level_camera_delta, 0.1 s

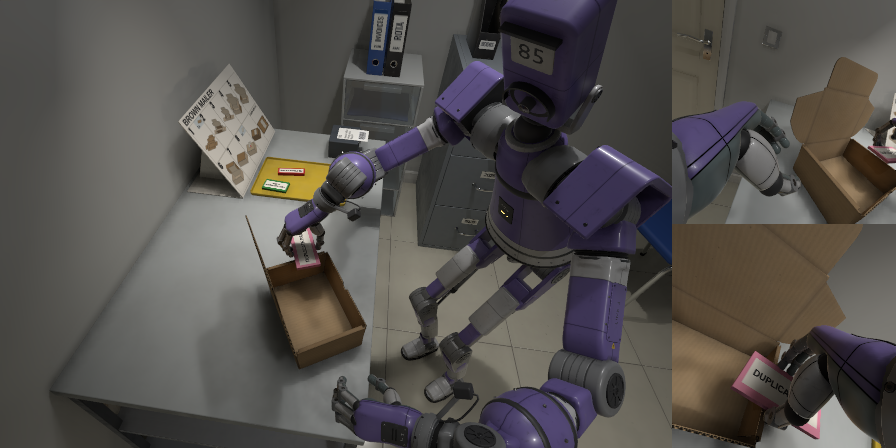R -53 689 595, 0 100 0, -97 0 -25, 54, tips 15 8 124, 24 77 125, 6 77 125, -10 43 55. L 69 664 257, -26 59 76, 96 14 22, 40, tips 15 -19 125, 22 -75 125, 4 -74 125, -13 -75 122. Base. Camera 805, 3 71 70, 100 -4 0

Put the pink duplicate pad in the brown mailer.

R515502439499492500485t500510500i499495500m500495499r500499501 L500500500500500500501t500500500i500500500m500501500 B500500500
